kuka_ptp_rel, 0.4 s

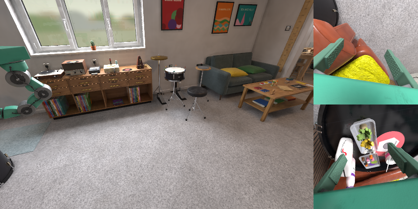R joints 66 55 11 20 58 -119 -79, 318 -782 210, 21 28 -94, -80 59 0, 104. L joints -37 -32 73 70 57 -144 95, 330 -16 246, 0 0 -100, 0 100 0, 104. Torso joints 180. Base. Camera 603 1394 899, -83 -23 -51, -26 97 -2

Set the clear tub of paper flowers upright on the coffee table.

R: PTP_REL {A1 -0.01, A2 0.03, A3 0.07, A4 -0.75, A5 -0.56, A6 0.96, A7 -0.73}
L: PTP_REL {A1 -0.04, A2 0.12, A3 -0.37, A4 -0.17, A5 -0.70, A6 0.90, A7 -0.66}
SET_torso({t1 -35.8})
